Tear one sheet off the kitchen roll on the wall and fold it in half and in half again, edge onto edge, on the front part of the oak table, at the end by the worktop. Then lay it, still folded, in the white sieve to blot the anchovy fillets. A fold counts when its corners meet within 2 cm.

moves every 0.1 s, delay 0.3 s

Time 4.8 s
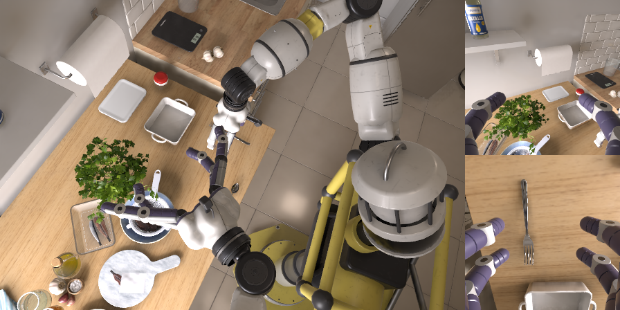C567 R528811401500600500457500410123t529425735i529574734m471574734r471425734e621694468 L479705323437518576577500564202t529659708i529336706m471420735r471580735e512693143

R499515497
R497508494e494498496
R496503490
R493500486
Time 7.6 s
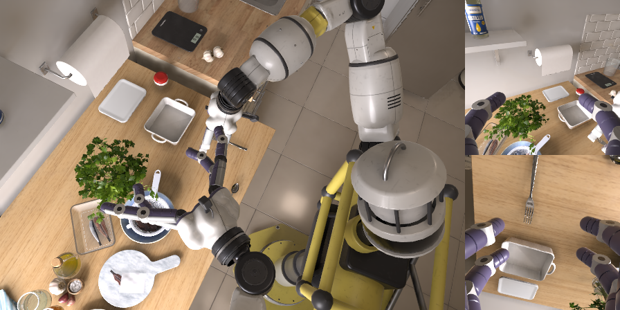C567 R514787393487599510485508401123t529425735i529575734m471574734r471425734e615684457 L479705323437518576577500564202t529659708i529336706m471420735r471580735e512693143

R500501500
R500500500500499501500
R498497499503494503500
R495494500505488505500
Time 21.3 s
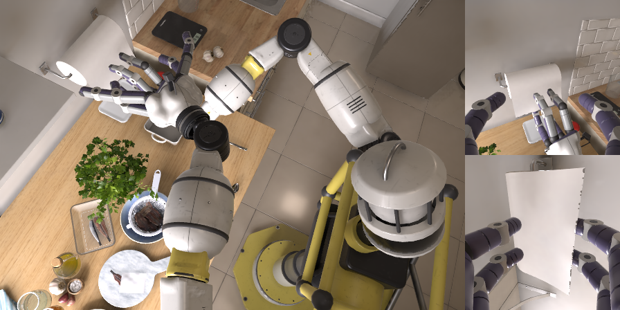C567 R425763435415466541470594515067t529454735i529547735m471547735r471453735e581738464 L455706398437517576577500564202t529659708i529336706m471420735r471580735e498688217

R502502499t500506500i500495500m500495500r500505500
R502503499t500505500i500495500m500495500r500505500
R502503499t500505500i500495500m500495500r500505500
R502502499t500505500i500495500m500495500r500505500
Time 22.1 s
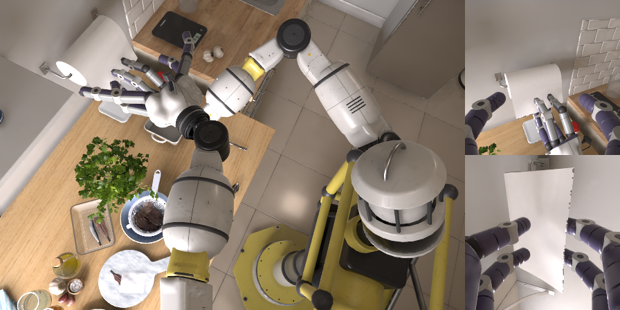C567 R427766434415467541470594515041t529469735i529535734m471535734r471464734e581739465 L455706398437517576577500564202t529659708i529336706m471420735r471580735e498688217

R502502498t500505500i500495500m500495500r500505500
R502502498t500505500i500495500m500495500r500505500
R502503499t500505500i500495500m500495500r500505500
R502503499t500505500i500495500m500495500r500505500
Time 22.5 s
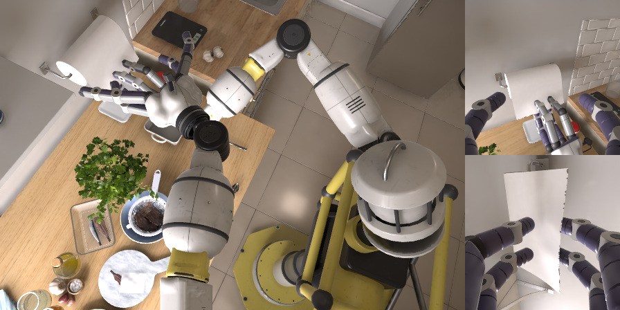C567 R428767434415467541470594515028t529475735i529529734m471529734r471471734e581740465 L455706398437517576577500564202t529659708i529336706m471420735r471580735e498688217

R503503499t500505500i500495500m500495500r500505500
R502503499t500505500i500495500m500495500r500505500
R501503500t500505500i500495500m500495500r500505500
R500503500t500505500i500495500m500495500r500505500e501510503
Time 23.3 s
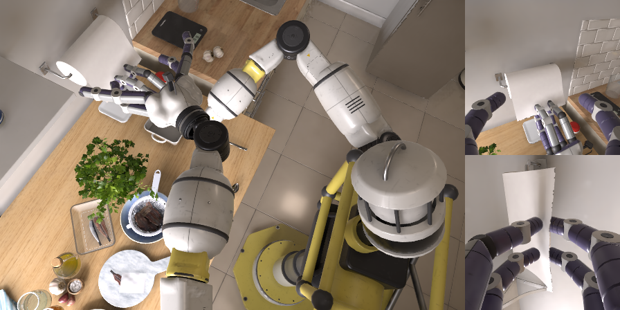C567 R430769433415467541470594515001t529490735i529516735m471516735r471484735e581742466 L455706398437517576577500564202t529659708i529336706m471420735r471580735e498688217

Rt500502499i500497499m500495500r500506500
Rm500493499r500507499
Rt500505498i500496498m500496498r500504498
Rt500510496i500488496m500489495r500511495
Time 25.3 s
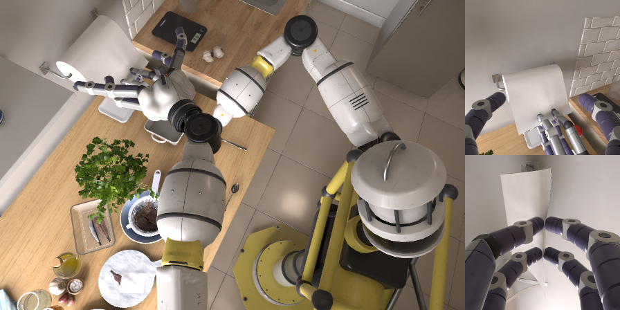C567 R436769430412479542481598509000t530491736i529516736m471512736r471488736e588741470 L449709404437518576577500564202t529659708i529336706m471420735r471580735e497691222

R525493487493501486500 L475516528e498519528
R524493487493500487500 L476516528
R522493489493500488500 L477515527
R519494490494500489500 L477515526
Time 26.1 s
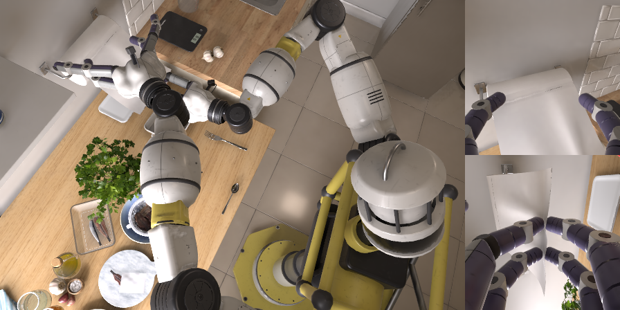C567 R457765420411520542518598492000t530492736i529516736m471513736r471488735e603721474 L427722428438518576577500563202t529659708i529336706m471420735r471580735e496705247

L496502504
L499501501
hold
hold
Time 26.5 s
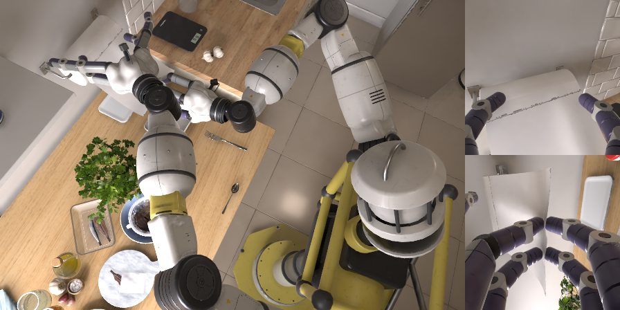C567 R460765418413526542524597489000t530492736i529516736m471513736r471488735e605719474 L421726434438518576577500563202t529659708i529336706m471420735r471580735e497710254

hold
hold
L499501501
L498503501
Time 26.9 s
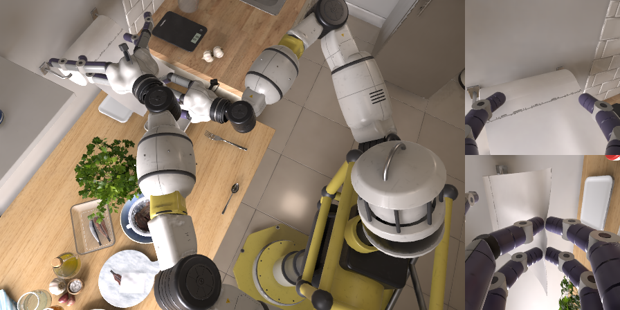C567 R460765418413526542524597489000t530492736i529516736m471513736r471488735e605719474 L421726434437517576577500564202t529659708i529336706m471420735r471580735e496710254

L498505501
L498505501
L498504501
L497505502
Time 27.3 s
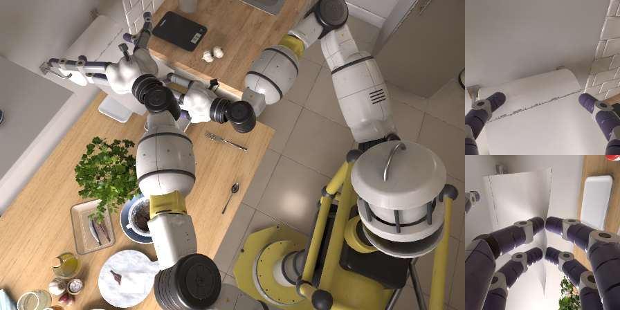C567 R460765418413526542524597489000t530492736i529516736m471513736r471488735e605719474 L421727434437518576577500564202t529659708i529336706m471420735r471580735e496711255

L497506502m500499500
L500501500500500500500
Lm500497501
Lm500497501
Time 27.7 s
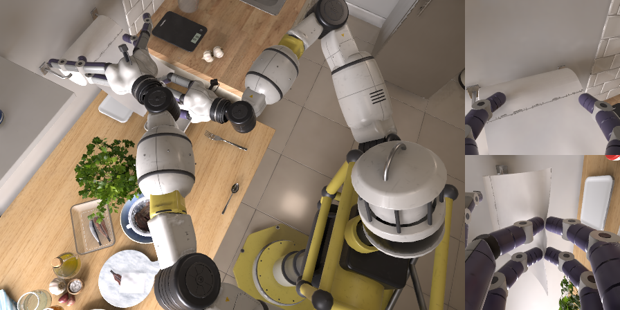C567 R460765418413526542524597489000t530492736i529516736m471513736r471488735e605719474 L420728435437517576577501564202t529659708i529336706m471421734r471580735e496712255

hold
Lm500498500
Lm500499499
Lm500499498
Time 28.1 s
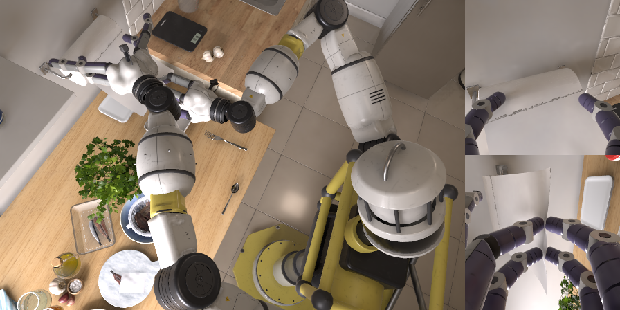C567 R460765418413526542524597489000t530492736i529516736m471513736r471488735e605719474 L420728435437517576577501564202t529659708i529336706m471419735r471580735e496712255

Lm500499498
hold
Lm500498500
Lm500498501
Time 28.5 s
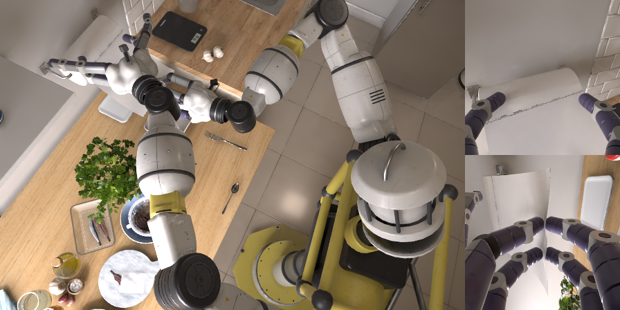C567 R460765418413526542524597489000t530492736i529516736m471513736r471488735e605719474 L420728435437517576577501564202t529659708i529336706m471420734r471580735e496712255

Lm500499502
Lm500500503
hold
Lm500500501
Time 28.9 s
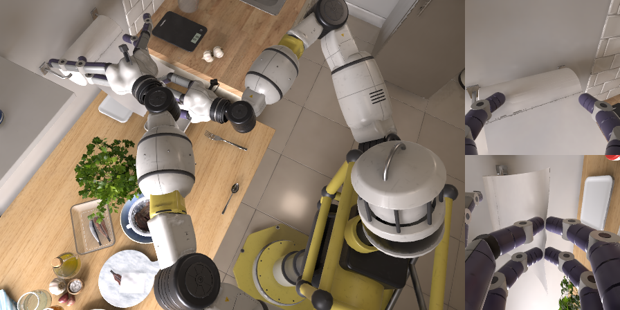C567 R460765418413526542524597489000t530492736i529516736m471513736r471488735e605719474 L420728435437517576577501564202t529659708i529336706m471419734r471580735e496712255

L499502501m500500499
L498504502m500499498
R503500498499500499500 L498505502m500496497
R510501495498500497500 L498505502501501498500m500496497
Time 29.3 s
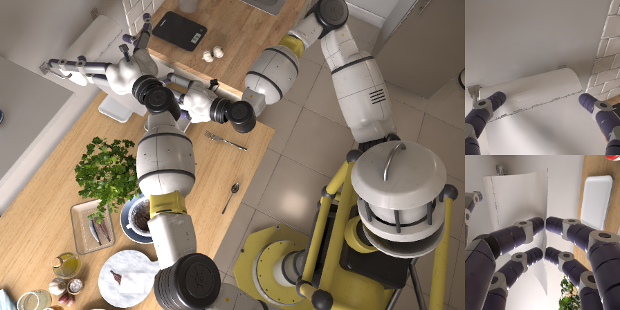C567 R460765418413526542524597489000t530492736i529516736m471513736r471488735e605719474 L420728434437517575577501564202t529659708i529336706m471420736r471580735e496712255

R518501492498500495500 Lm500495498
R524501489497500493500 Lm500495500
R531500493495500490500 Lm500497502
R537496503493501488500 L498503501m500502503
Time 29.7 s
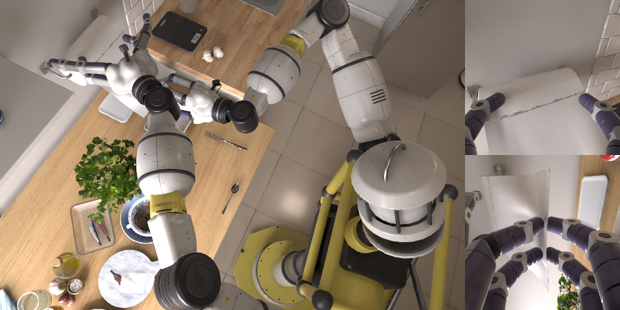C567 R462765417414528542525596488000t530492736i529516736m471513736r471488735e605718474 L420728435437517575577501564202t529659708i529336706m471420733r471580735e496712256

R542494513492501485500e542488511 L501502498m500505504
R545492520492500483500t500517492e549491513 L505497494
R545490521491501483500e547495512 L511491486m500502503
R542491518490503484500e537497508 L517485476m500498500
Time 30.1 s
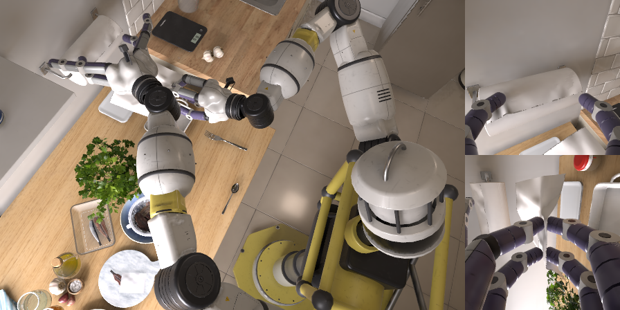C567 R478765416419544539540590481000t530492736i529516736m471513736r471488735e614715476 L420728434437517575577501564202t529659708i529336706m471421734r471580735e496712256

R537492513490506486500e523494502 L515487463m500496498
R527494504491510488500 L509494455
R520497498491514489500 L503502449
R516497495491515490500 L501505448e489492448
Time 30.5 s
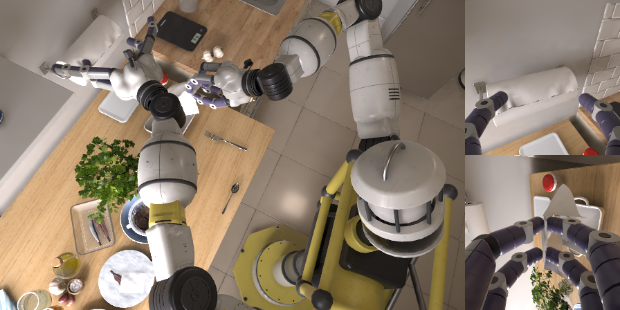C567 R495763424430563534557577471000t530492736i529516736m471513736r471489735e634713482 L425725428437517576577500564202t529659708i529336706m471423737r471580735e494709248

R517497495491515490500 L503505448499501499500i500494495
R517496496492514491500 L505506445500501499500i500485488
R516496494492514491500 L506508441501503499500i500484489
R516496492492514490500r500522490e489486490 L509508441502506500500i500484489e490509435
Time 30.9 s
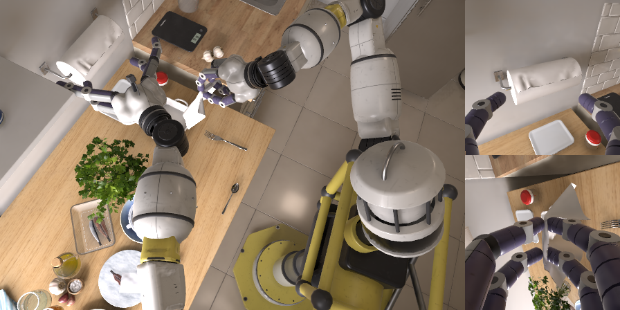C567 R508762425448579533560561449000t529492736i529516736m471513736r471489735e634709480 L430725407440517578579501561202t529659708i529355721m471420735r471580735e489705226

R517496493492514490500e489486490 L525516455500513499500i500489490
R518498498491514491500e490490492 L531521465499516499500t500499501i500492493
R517499499491514491500e493494495 L529523466499517499500t500499500i500492493
R517497496491514491500e494495495 L529522462500518499500t500500499i500499499e499520446
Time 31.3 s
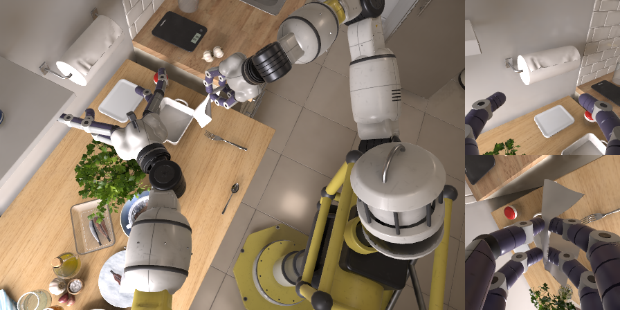C567 R515761422462587532556549433000t529492735i529516736m471513736r471489735e630705477 L434729386445516582583500556202t529658709i529343713m471420735r471580735e485708200

R517497495491514491500e494496495 L530522462500518499500t500501499e501520448
R517498497491514491500e495497496 L530522465499518500500e507510455
R516500497492515492500e495497497 L531522470498519500500e513491464
R513501492493516494500e496497497 L533522475497519499500e520467479
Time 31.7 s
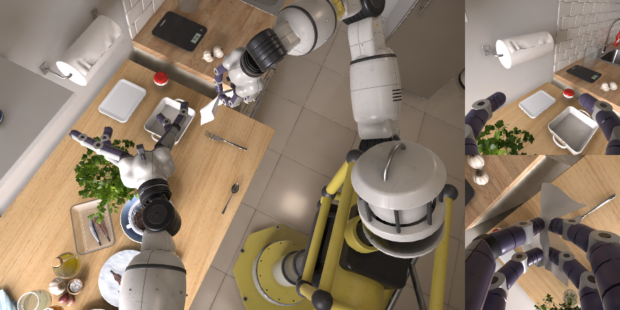C567 R525761420481595524544530415000t529492735i529517736m471513736r471489735e629702476 L451739369468516593595500532202t529658708i529336706m471420735r471580735e484716176

R510503488494517496500e496496497 L535521485495519499500e525447499
R508505488496517498500e497496497 L535524497492518500500e526436519
R507506487496517499500e499496498 L534523504490516501500e526434534
R507505486496517500500 L535522507489515502500e525440541
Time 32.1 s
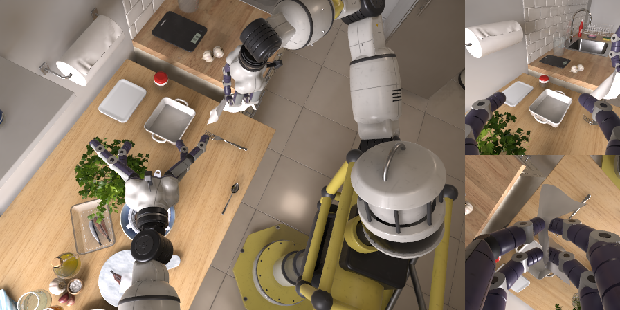C567 R531761418493598516528517406000t529492735i529517736m471514736r471489735e629702475 L464747359490517598599501510202t529659708i529336706m471420735r471580735e488717161

R507505486496517500500 L536522507488515502500e523448545
R507505486495517500500 L536523509488515502500
R506505486495517500500 L533522509489515502500
R507505485495517500500 L532521508490514502500
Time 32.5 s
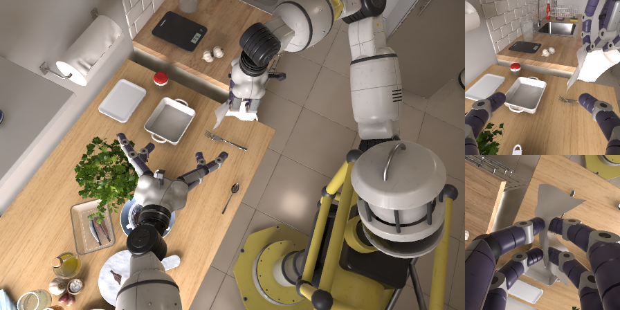C567 R536763411499599511499511401000t529492735i529517736m471514736r471489735e628700474 L482759359516529594598502483202t529659708i529336706m471420735r471580735e496697170

R507505486495516501500 L526516506491511502500
R507505488496515501500e508499501 L519512505493508502500
R506504490496512500500e507498500 L512507503496505501500
R503503492497508500500 L505503501498502501500
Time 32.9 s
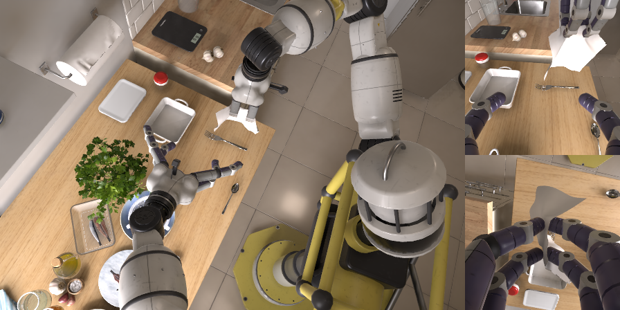C567 R539766405501600505473505404000t529492735i529517736m471514736r471489735e629699473 L497768363534541584593500462202t529659708i529336706m471420735r471580735e500685188

R501501495498505500500 L501501500
hold
R500500500499501500500
R500500500499500500500
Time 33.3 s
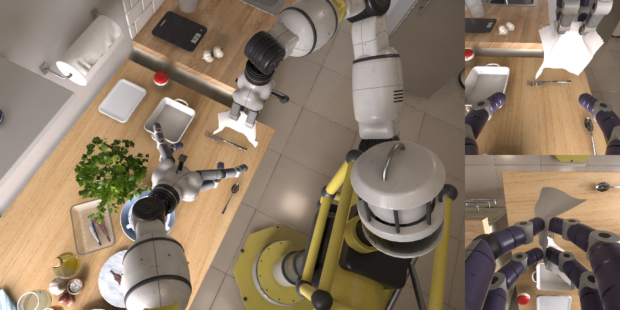C567 R541768400500600502458502409000t529492735i529517736m471514736r471489735e631698473 L501771364539546580590499457202t529659708i529336706m471420735r471580735e503681196

R500500500
hold
hold
hold
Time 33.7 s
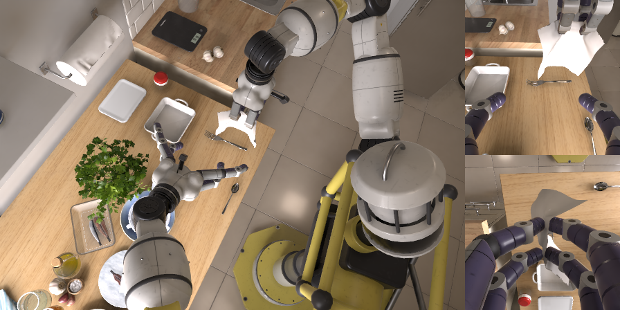C567 R541767400501600500456501410000t529492735i529517736m471514736r471489735e632698474 L501771364538546580590499457202t529659708i529336706m471420735r471580735e503681196

hold
hold
hold
hold
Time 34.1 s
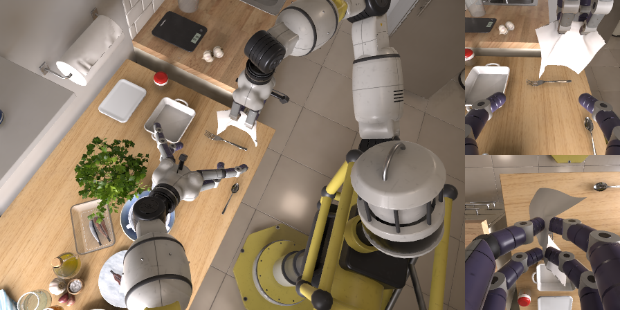C567 R541767400501600500457500410000t529492735i529517736m471514736r471489735e632699474 L501771364538546580590499457202t529659708i529336706m471420735r471580735e503681196

hold
hold
hold
hold
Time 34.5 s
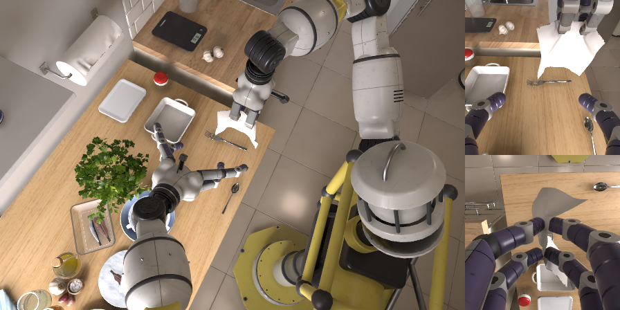C567 R541767400501600500457500410000t529492735i529517736m471514736r471489735e632699474 L501771364538546580590499457202t529659708i529336706m471420735r471580735e503681196

hold
hold
hold
hold
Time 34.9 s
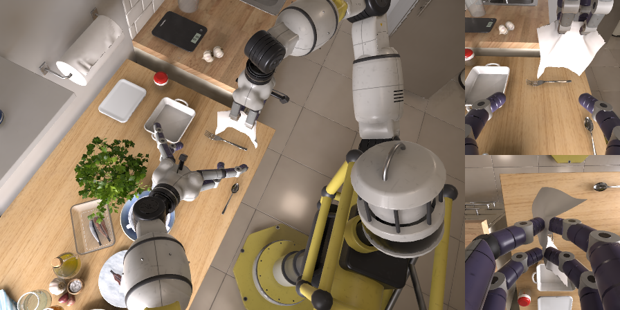C567 R541767400501600500457500410000t529492735i529517736m471514736r471489735e632698474 L501771364538546580590499457202t529659708i529336706m471420735r471580735e503681196

hold
hold
hold
hold
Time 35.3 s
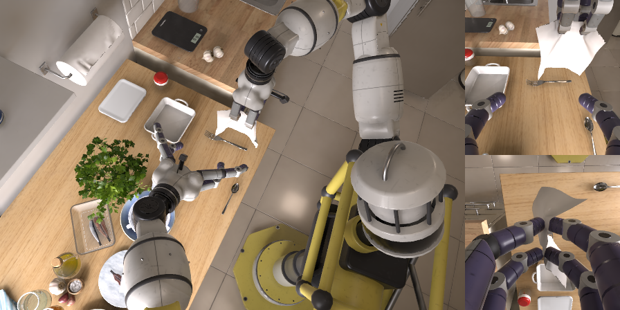C567 R541767400501600500457500410000t529492735i529517736m471514736r471489735e632698474 L501771364538546580590499457202t529659708i529336706m471420735r471580735e503681196

hold
hold
hold
hold
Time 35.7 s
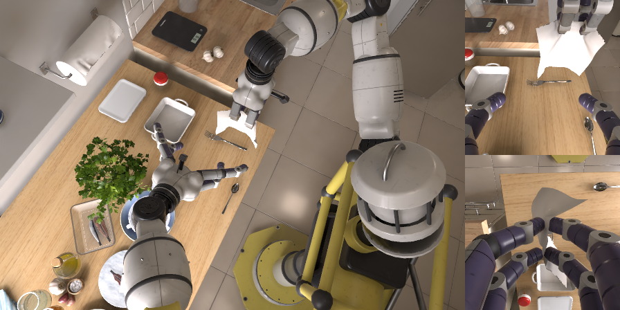C567 R541767400501600500457500410000t529492735i529517736m471514736r471489735e632699474 L501771364538546580590499457202t529659708i529336706m471420735r471580735e503681196

hold
hold
hold
hold
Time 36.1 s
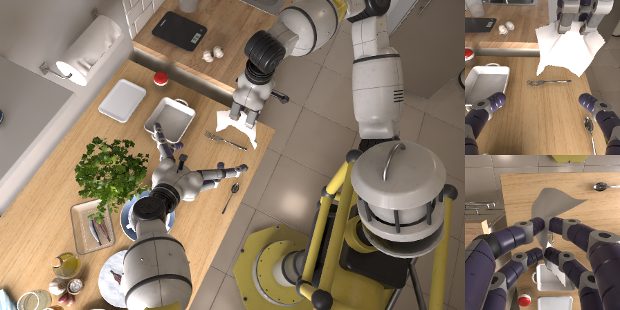C567 R541767400501600500457500410000t529492735i529517736m471513736r471489735e632699474 L501771364538546580590499457202t529659708i529336706m471420735r471580735e503681196

hold
hold
hold
hold
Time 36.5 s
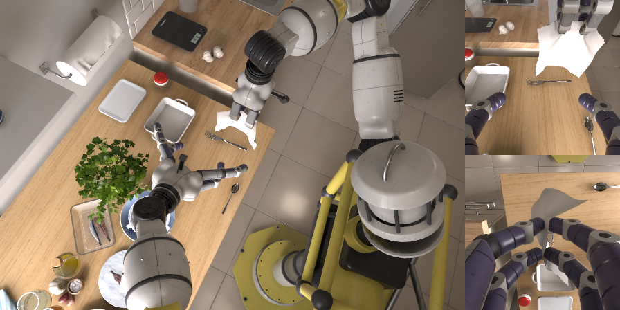C567 R541767400501600500457500410000t529492735i529517736m471513736r471489735e632698474 L501771364538546580590499457202t529659708i529336706m471420735r471580735e503681196

hold
hold
hold
hold
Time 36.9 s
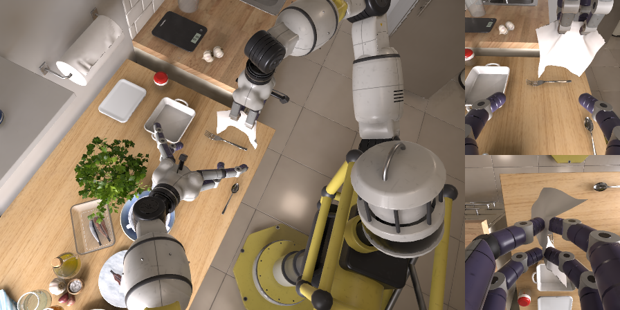C567 R541767400501600500457500410000t529492735i529517736m471513736r471489735e632698474 L501771364538546580590499457202t529659708i529336706m471420735r471580735e503681196

hold
hold
hold
hold
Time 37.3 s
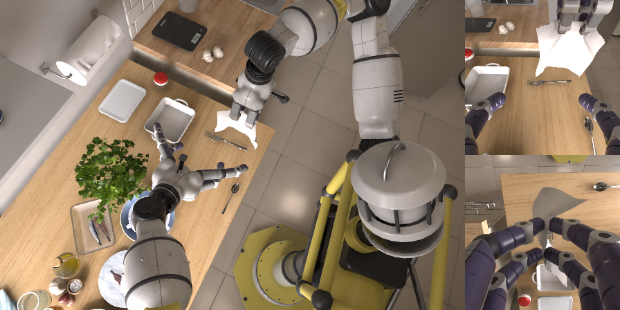C567 R541767400501600500457500410000t529492735i529517736m471513736r471489735e632699474 L501771364538546580590499457202t529659708i529336706m471420735r471580735e503681196

hold
hold
hold
hold
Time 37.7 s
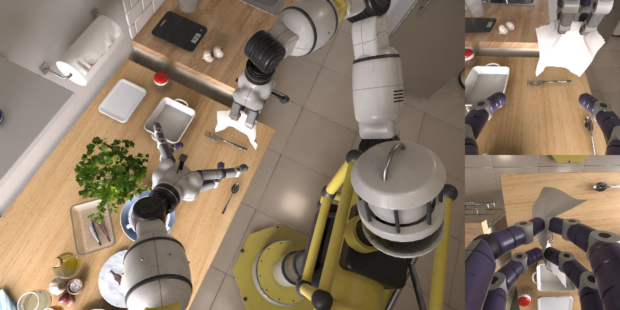C567 R541767400501600500457500410000t529492735i529517736m471513736r471489735e632699474 L501771364538546580590499457202t529659708i529336706m471420735r471580735e503681196

hold
hold
hold
hold
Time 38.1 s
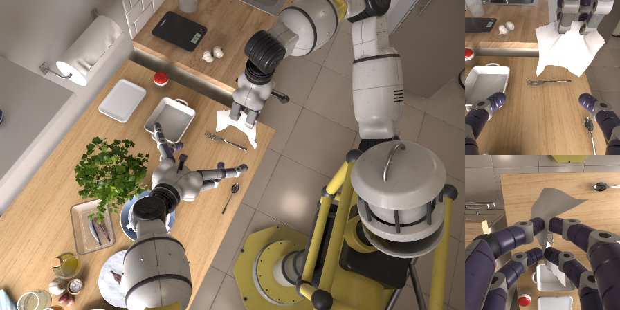C567 R541767400501600500457500410000t529492735i529517736m471513736r471489735e632699474 L501771364538546580590499457202t529659708i529336706m471420735r471580735e503681196

hold
hold
hold
hold
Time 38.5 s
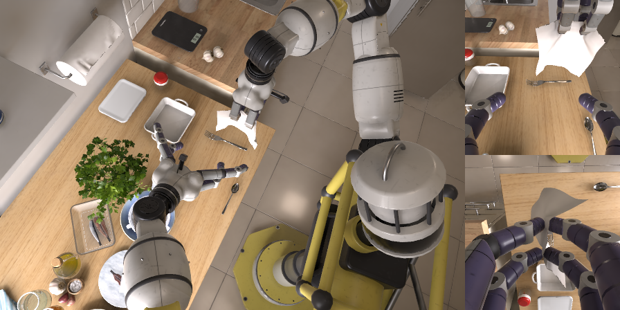C567 R541767400501600500457500410000t529492735i529517736m471513736r471489735e632699474 L501771364538546580590499457202t529659708i529336706m471420735r471580735e503681196

hold
R504502508
R509506516499500501500
R512514523496500502500
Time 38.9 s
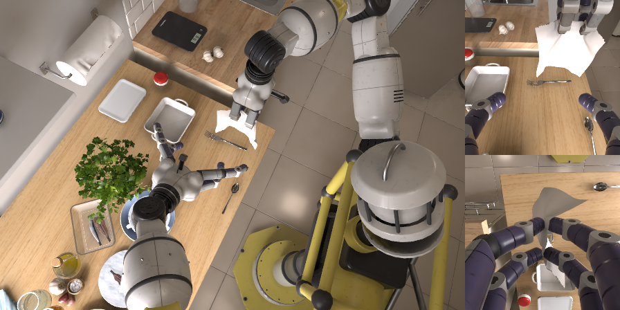C567 R541767400501600500457500410000t529492735i529517736m471513736r471489735e632699474 L501771364538546580590499457202t529659708i529336706m471420735r471580735e503681196

R514520527492500504500e537534524
R515522529489500505500e548543527
R516522530487501507500e553550526
R517521531487501507500e554552521
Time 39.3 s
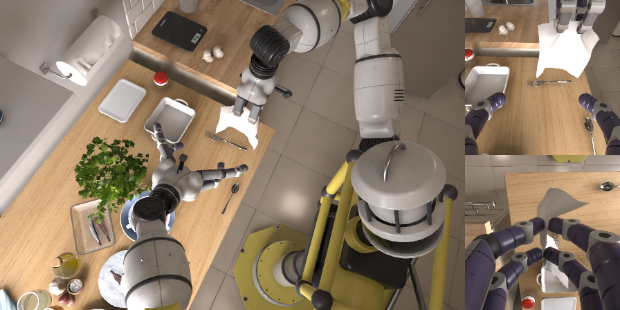C567 R544770406499600498457498410000t529492735i529517736m471513736r471489735e637704479 L501771364538546580590499457202t529659708i529336706m471420735r471580735e503681196

R516520531487500506500e554551516
R516521530488500506500
R515522530490501505500
R515523528492501504500
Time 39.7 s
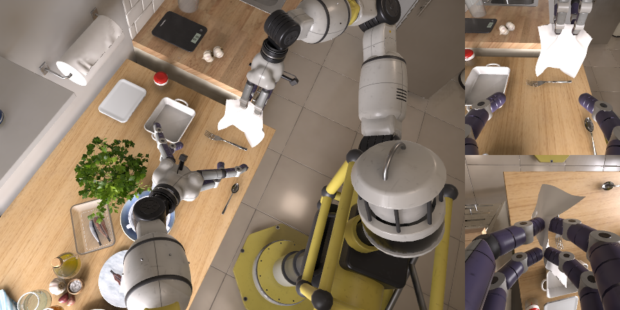C567 R550780418490597480458478412000t529493735i529517736m471513736r471489735e659725490 L501771364538546580590499457202t529659708i529336706m471420735r471580735e503681196

R515524528493500503500
R514525526494500503500
R513527525495501503500
R512528523496501502500
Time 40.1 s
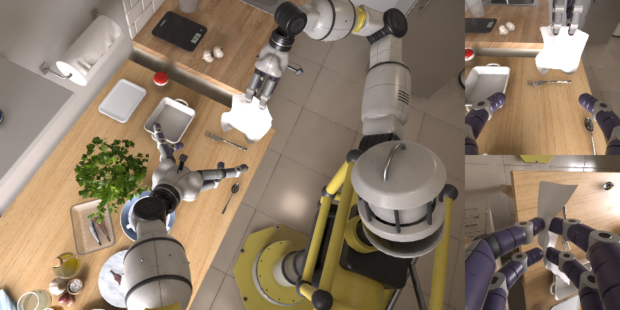C567 R556789430483591463460460418000t529493735i529517736m471513736r471489735e679745494 L501771364538546580590499457202t529659708i529336706m471420735r471580735e503681196

R511527520497500502500
R508523515498500501500
R506517511499501501500
R503508506
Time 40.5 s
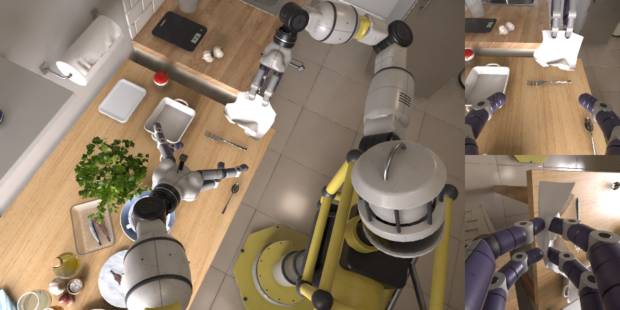C567 R562802442478586454462449423000t529493735i529517736m471513736r471489735e692758492 L502771364538546580590499457202t529659708i529336706m471420735r471580735e503681196

hold
hold
hold
hold
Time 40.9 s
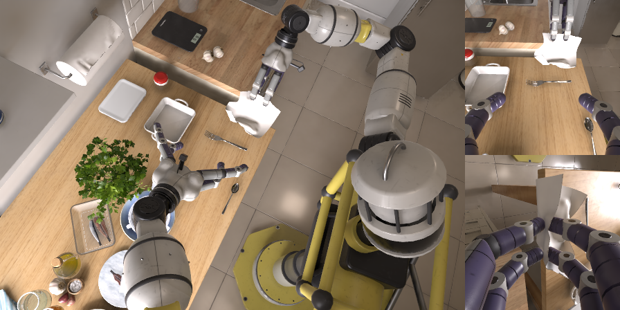C567 R564808446477584452463446424000t529493735i529517736m471513736r471489735e698763491 L501771364538546580590499457202t529659708i529336706m471420735r471580735e503681196

hold
hold
hold
hold
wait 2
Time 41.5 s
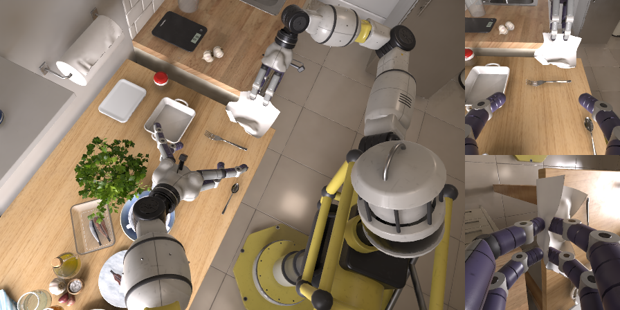C567 R564807446477585453463447424000t529493735i529517736m471513736r471489735e698763491 L501771364538546580590499457202t529659708i529336706m471420735r471580735e503681196

hold
hold
hold
hold
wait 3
